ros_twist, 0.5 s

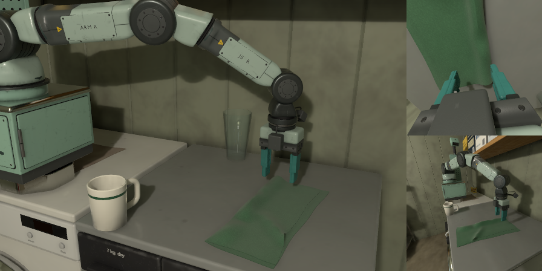R 613 205 49, 1 2 -100, -99 12 0, 62. Camera 820 -673 440, -41 86 -31, 90 43 0

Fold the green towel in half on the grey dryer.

twist: {linear: {x: 0.008, y: 0.075, z: -0.007}, angular: {x: 0.38, y: -0.06, z: 0.00}}
gripper: {position: 0.062}
